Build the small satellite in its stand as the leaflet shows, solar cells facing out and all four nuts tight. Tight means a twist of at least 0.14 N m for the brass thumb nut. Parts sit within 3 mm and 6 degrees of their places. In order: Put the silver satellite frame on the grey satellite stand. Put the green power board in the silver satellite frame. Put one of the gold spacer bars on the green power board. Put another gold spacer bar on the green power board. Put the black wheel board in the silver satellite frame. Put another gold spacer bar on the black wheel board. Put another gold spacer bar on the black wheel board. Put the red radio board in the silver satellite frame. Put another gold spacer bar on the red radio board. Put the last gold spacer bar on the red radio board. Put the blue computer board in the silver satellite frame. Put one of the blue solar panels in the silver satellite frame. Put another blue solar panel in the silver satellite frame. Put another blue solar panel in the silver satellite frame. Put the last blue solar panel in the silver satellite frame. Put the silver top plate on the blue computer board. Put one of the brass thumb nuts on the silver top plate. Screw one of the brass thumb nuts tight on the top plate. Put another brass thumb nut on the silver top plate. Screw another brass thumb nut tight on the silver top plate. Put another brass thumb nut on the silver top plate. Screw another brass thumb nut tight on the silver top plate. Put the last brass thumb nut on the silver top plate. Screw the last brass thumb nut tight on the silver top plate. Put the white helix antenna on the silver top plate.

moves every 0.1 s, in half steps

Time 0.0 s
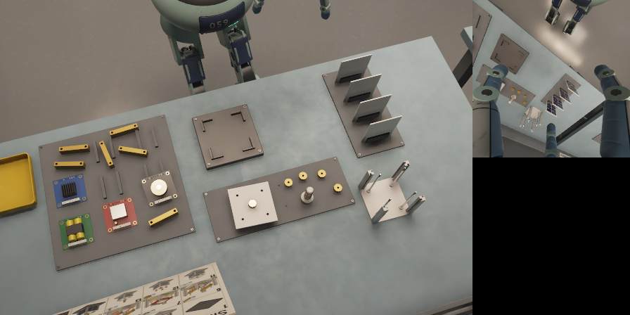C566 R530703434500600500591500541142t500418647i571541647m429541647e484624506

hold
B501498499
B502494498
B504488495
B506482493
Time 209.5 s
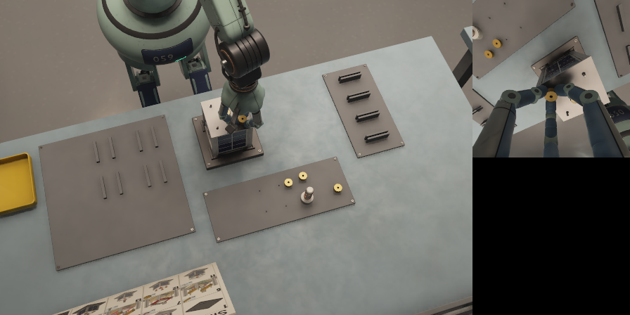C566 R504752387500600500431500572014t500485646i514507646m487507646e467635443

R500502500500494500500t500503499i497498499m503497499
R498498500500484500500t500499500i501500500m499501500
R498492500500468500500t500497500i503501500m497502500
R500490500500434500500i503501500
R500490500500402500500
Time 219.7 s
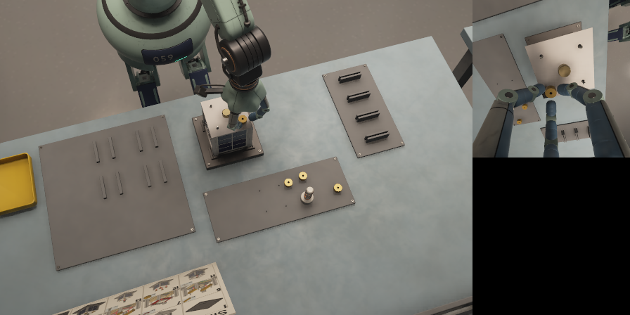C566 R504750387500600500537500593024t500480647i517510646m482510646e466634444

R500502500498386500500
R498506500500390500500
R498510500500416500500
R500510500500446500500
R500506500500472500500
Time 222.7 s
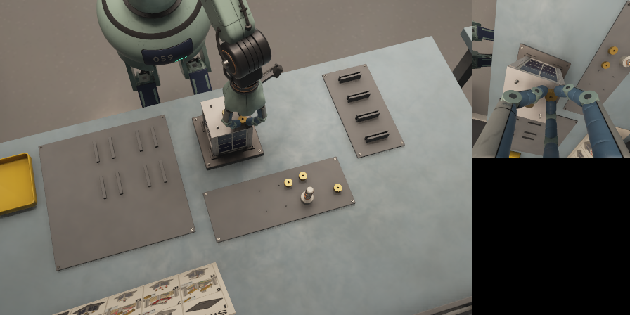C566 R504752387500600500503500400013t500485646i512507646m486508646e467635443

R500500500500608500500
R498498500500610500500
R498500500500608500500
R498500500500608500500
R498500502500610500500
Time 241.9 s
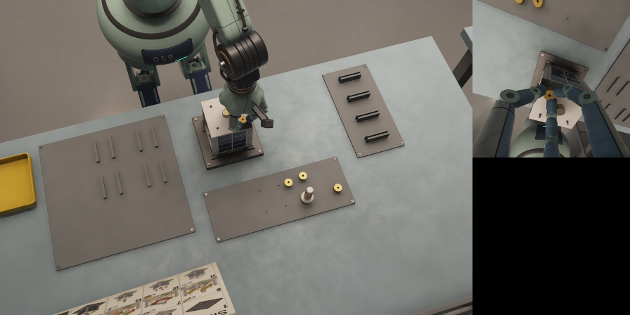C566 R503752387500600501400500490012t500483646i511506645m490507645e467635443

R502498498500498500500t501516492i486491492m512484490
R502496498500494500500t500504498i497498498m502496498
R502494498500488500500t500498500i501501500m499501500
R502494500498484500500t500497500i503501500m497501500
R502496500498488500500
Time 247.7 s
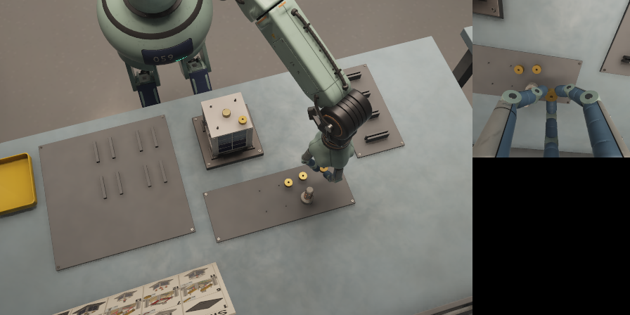C566 R549763362500600499600500498014t500485646i513508646m487508646e497668421

R405438552502416500500
R402438551502414500500
R404440549502416502500
R408444548502418502500
R413452547502424502500
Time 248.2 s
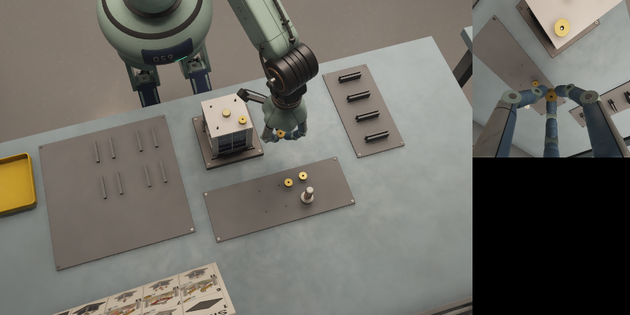C566 R523747377501600500572499569014t500485646i513508646m488508646e478643435

R413466547502428502500
R413484547502428502500m512491493
R409496546500426502500
R403502551500422500500
R405504552502426500500
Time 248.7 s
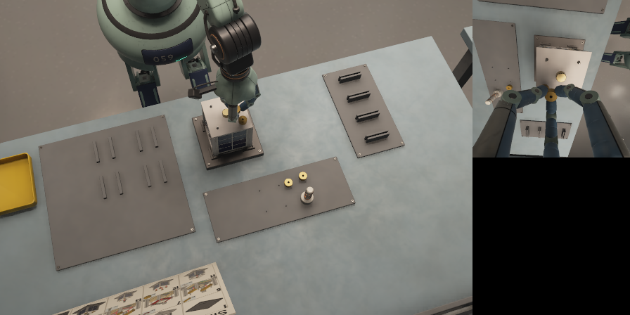C566 R498744391501600500509500600014t500485646i513508645m487507646e462631450

R420504543502438502500
R439508530500450502500
R459514518500466502500
R475516511502482502500
R489508504
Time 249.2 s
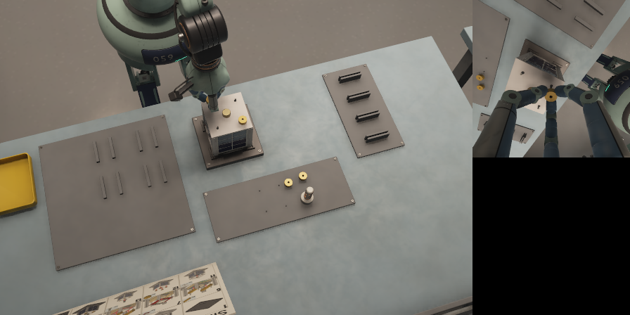C566 R485747397501600500476500597014t500485646i513508645m487507646e456628456

hold
hold
hold
R502502498
R505506497
R505510497t500512494i488491493m512490492
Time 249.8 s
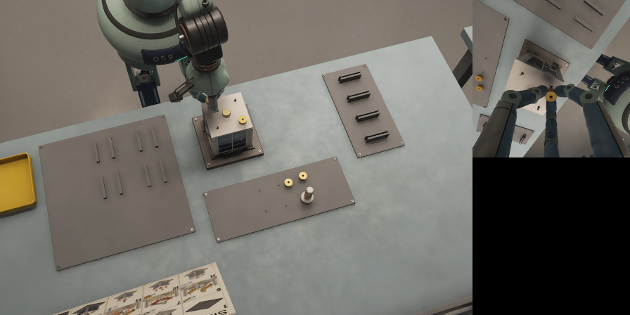C566 R485748397500600501476500597014t500485646i513508645m487507646e457628456

R502510498
R502508500
R500508500
R500508500
R500508500
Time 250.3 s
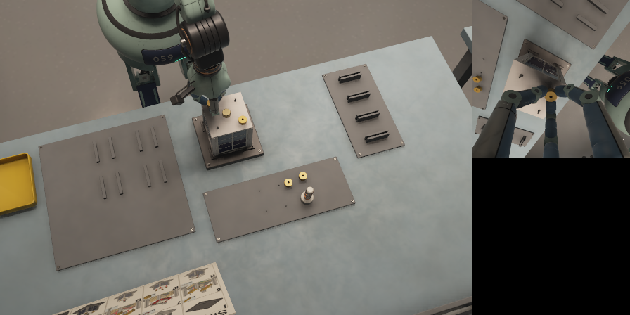C566 R486750397500600501476499597014t500485646i513507645m487507646e458629454

R500508500
R500508500
hold
hold
hold
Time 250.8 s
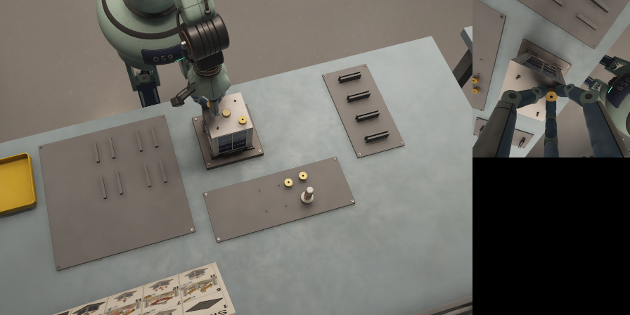C566 R486752397500600501476499597014t500485646i513508646m487507646e458629453

hold
R503500496498514500500
R503500496500534500500
R502500498500568500500
R502502498500596500500
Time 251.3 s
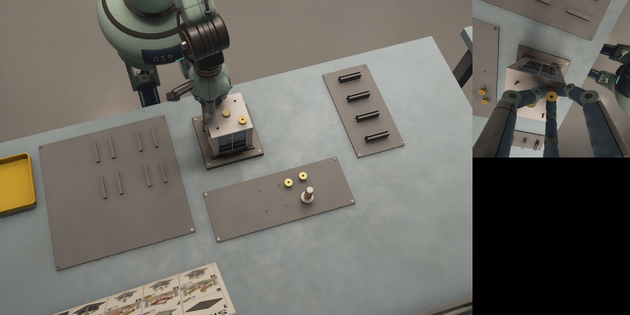C566 R486752397500600501503499600014t500485646i514507646m487507645e458629453

R502502498500608500500
R502500498500608500500m511491493
R502500498500610500500
R502502500500610500500
R502500500500612500500
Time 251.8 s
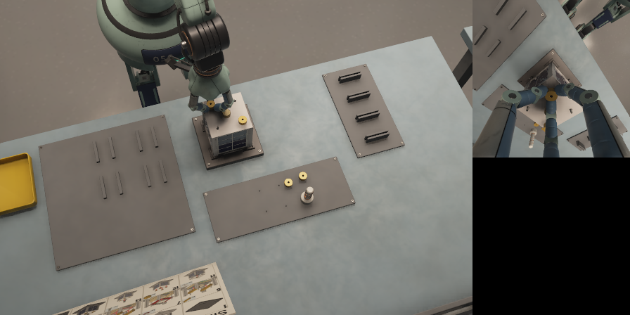C566 R486752396500600500587500549014t500485646i514507646m488507645e458629453

R504500501500612500500
R504500501500610500500
R504500501500610500500
R502500500500610498500
R502500500500610498500
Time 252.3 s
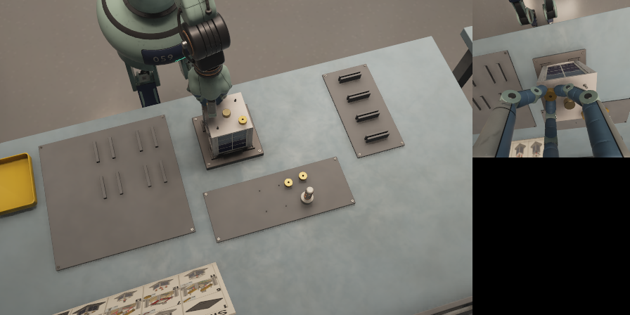C566 R486752396500600500586500450014t500484646i513506646m487506645e458629453

R504500499500610500500
R506502499500610500500
R506500499500610500500
R504500499500608500500i490492494
R504500499500610498500
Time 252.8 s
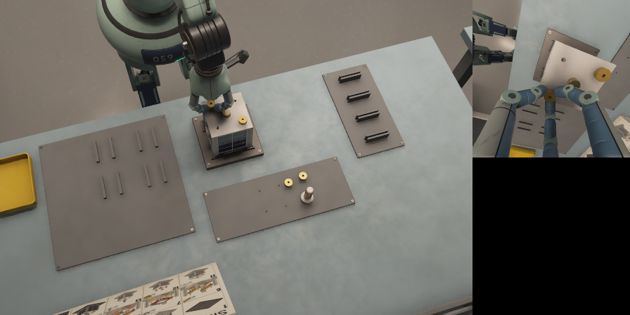C566 R486752396500600500500500400014t500484646i511507645m486506646e458629453

R504500499500610498500
R502502498500610500500
R503500496500610500500t500513494i492490494
R505500497500610500500
R505500497500610500500
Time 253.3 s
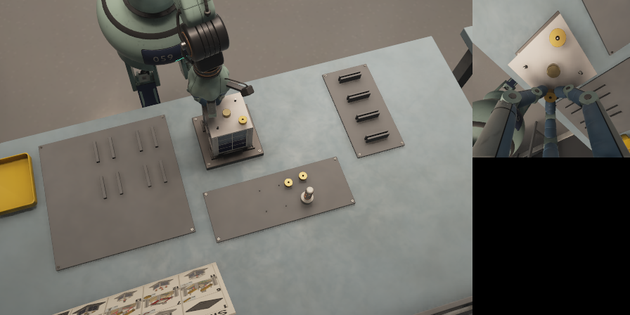C566 R486752396500600501414501449014t500485646i511508645m486507646e458630452

R507500497500610500500
R507498497498610500500
R505498497498610500500
R502500498500610500500i489488492m513490492
R502500498500602500500
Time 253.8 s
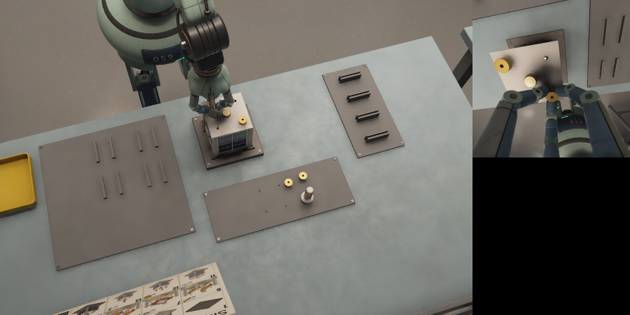C566 R486752397501600501412500548014t500487646i514508646m487508646e458629453

R503498496500590500500
R503498496500556500500i487490493m512489493
R500500498500522500500
hold
Rt500510495i484491491m510492494
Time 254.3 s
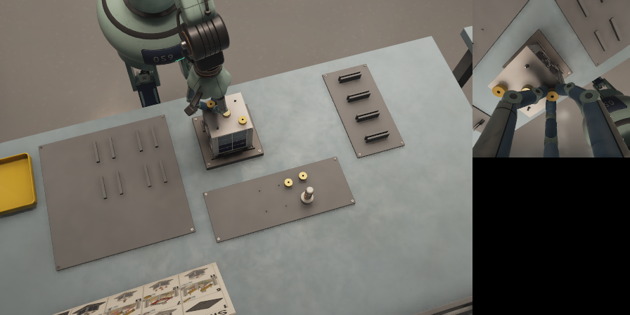C566 R486752397501600501441500581013t500487646i515507646m488507645e458629453

Rt500508496i488493494m508494495
R500500498500498500500t500503499i496498498m503498499
R500500498500494500500t500499500i501500500m499500500
R500494498500482500500t500497500i503501500m498501500
R498490500500468500500t500496500i504501500m497502500
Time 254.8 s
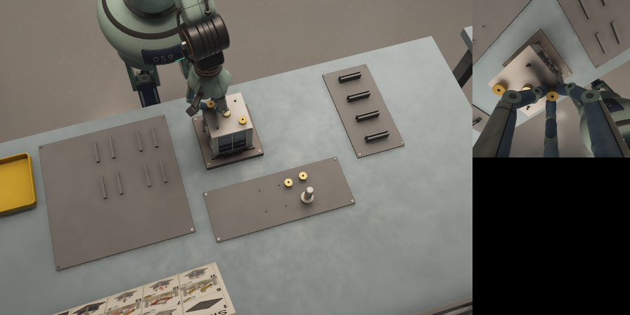C566 R486752396500600501436500577017t500485646i517508647m485508646e458629453

R498488502500436500500
R500490502500404500500i501500500m499501499
R500492500500388500500t500499500
R500496500500388500500t500498500i499501500m499501500
R500498500500386498500m499501501
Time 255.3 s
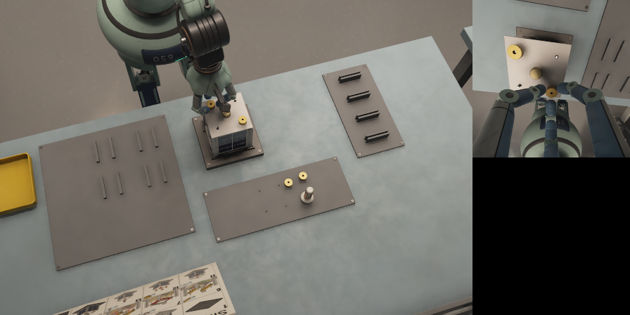C566 R486749397500600500400500501023t500481646i519509647m484509645e457629455

R500498500500388498500m499501501
R500500500498388500500i500501500
R500502500498386500500t500499500
R500502500500388500500
R500502500500388500500
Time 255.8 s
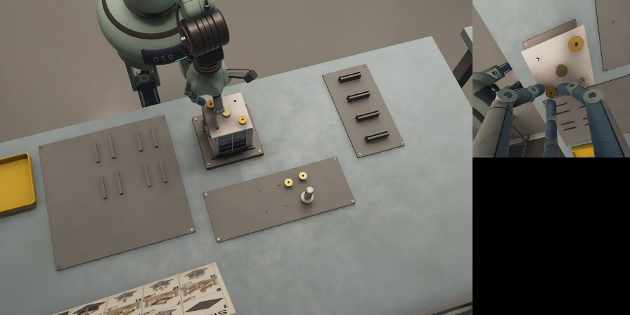C566 R486749397500600500452500412025t500479646i518510647m483510646e457629455

R500500500500386500500
R500500500500388500500
R500500500500388500500
R498500500500386500500
R498500500500388500500
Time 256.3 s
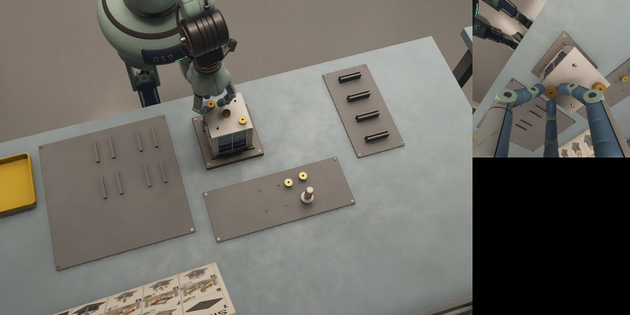C566 R486749396500600500555500417025t500479646i518510647m483510646e457629455

R500500500500388500500
R502500500500388500500
R502500500500388500500
R500500500500386500500
R500500500500386500500
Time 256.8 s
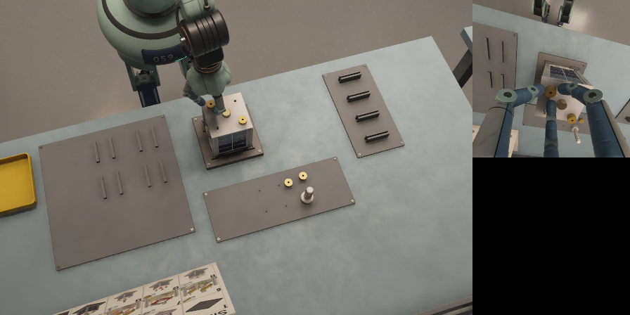C566 R486749397500600500600500509025t500479646i518510647m483510646e457629455

R500500500500388500500
R500500500500386500500
R500500500498386500500
R500500500498388500500
R500502500500388500500
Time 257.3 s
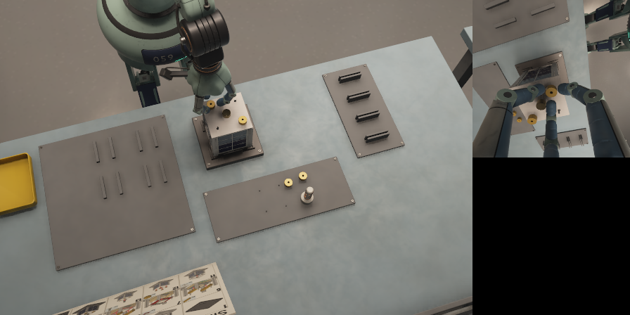C566 R486749397500600500540500592025t500479646i518510647m483510646e457629455

R500506500500390500500
R500508500500416500500
R500510500500442500500
R500506500500472500500
hold
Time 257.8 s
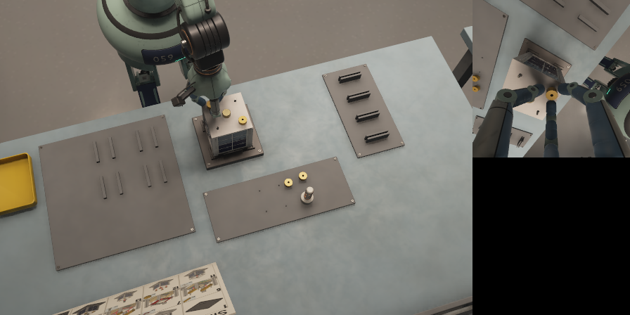C566 R486751397500600500473500596025t500479646i518510647m483510646e458629453

hold
Rt500504500i495498500m504498500
R500502500500504500500
R500502500500508500500t500504500i495498500m504498500
R500500500500510500500t500504500i499499499m503498500
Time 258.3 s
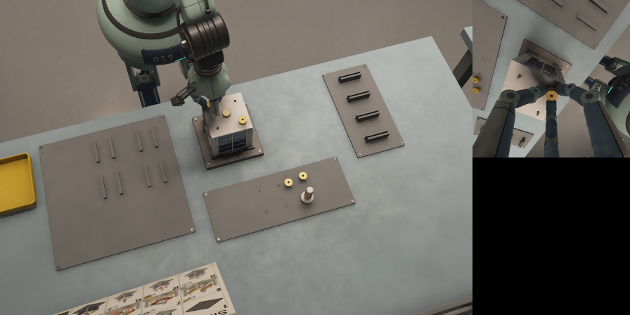C566 R486751397500600500477500597018t500483646i515509647m486508647e458629453

R502500500500518500500t500501500i496498498m502498499
R502500500500532500500t500504498i492495496m506496496
R500500500500564500500t500507496i488494494m510494494
R500500498500594500500m509495495
R500500498500608500500i488495494m509494495
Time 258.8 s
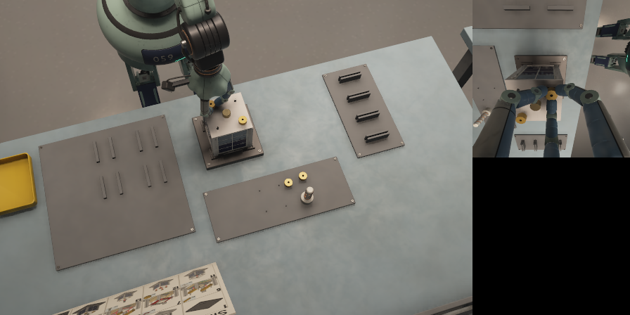C566 R486752397500600500534500594015t500485646i514507646m488508646e458629453

R500498500500608500500t500507496i487494493m510493494
R500498500500608500500t500508496i485493492m511492493
R500500498500608500500t500509495i485493492
R500500498500610500500m511492493
R498500500500610500500
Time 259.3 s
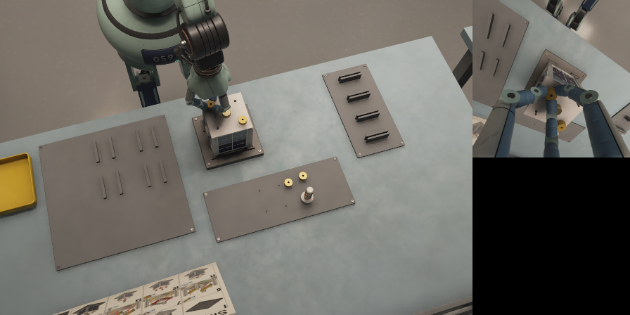C566 R486752396500600500598500519014t500485645i514507646m488508645e458629453

R500500500500608500500
R500500500502608500500
R500500500502608500500
R500500500500608500500
R500500500500608500500
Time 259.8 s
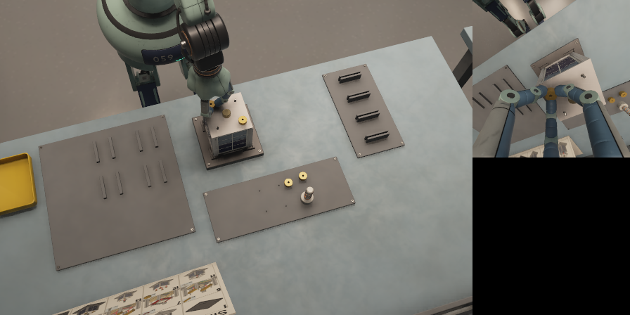C566 R486752396500600500566500425014t500484645i513507646m488507645e458629453

R500498500500608500500
R500500500500610500500
R502500500500610500500
R502498502500610500500
R500498502500608500500
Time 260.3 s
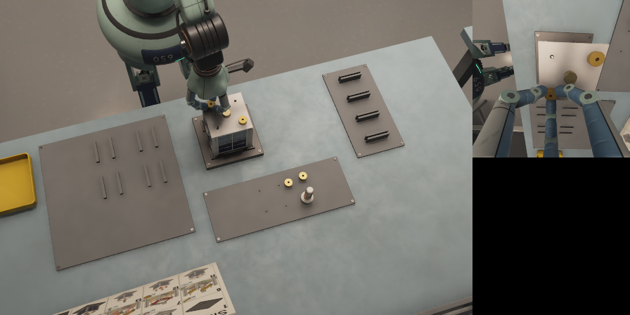C566 R485752396500600500470500405014t500484645i513508646m487507645e458629453

R500500500500610500500
R502500500500610500500
R502498500500608500500
R502498500500610500500
R502498500500610500500
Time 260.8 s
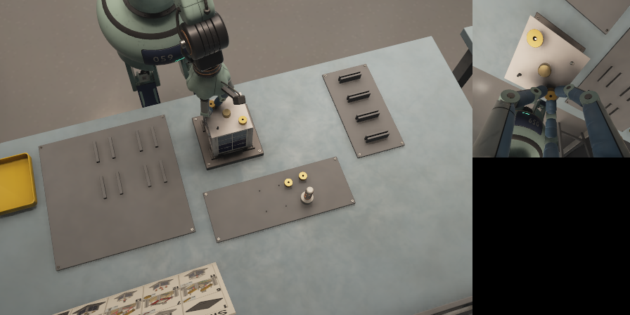C566 R485752397500600500402500479014t500485645i512508646m487507645e458629453

R504498501500608500500
R502500498500608500500
R502500498500608500500i488492493m511491493
R502498498500602500500
R500500498500588500500
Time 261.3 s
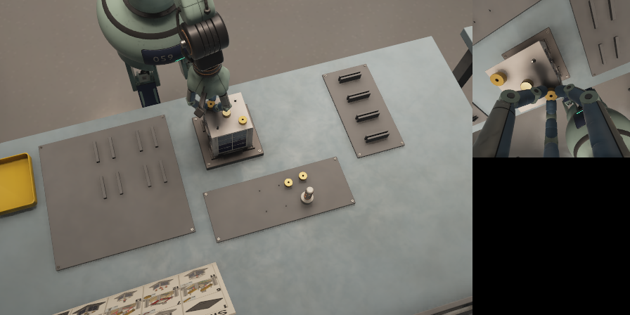C566 R485752397500600500429500571014t500485645i513508646m487507645e458629453

R500500498500554500500
hold
R500498498500502500500
hold
Rt500507497i491494495m509493495
R500500498500498500500t500502499i497498498m503498498
R501498496500494500500t500499500i501501500m499501500
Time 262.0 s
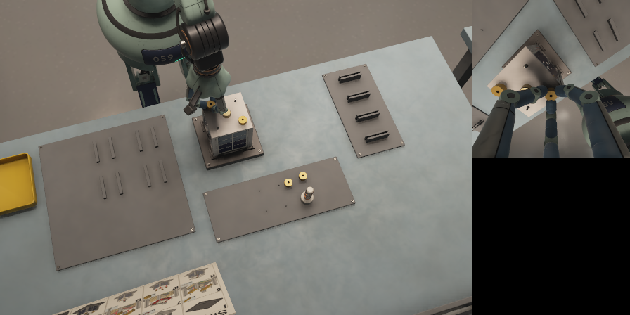C566 R485752397500600501441500581015t500484645i513508646m487508646e458629453

R500496498500482500500t500497500i502501500m498501500
R500494498500466500500t500498500
R500492500500434500500t500499500
R500490502500402500500t500501500
R500494502500390498500
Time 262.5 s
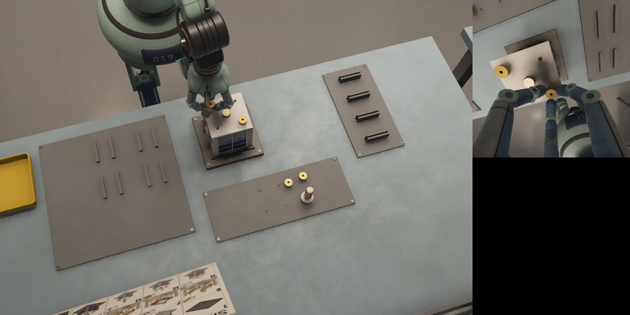C566 R485750397500600500409500542019t500482645i515509646m485509646e457629454

R500496500500388498500t500499500i502501500m499501500
R500498498498386500500t500498501m498501501
R500500500498386500500t500497501
R500500500500386500500i502501501m498501501
R498500500500388500500
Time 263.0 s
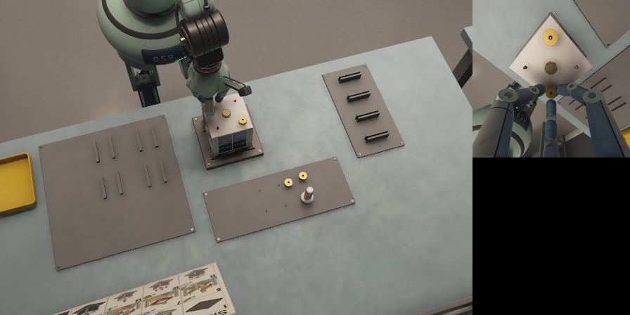C566 R485749396500600500420500440023t500480646i517510646m483510647e457629455

R500500500500388500500
R500500500500386500500
R500500500500388500500
R500500500500388500500
R500498500500388500500
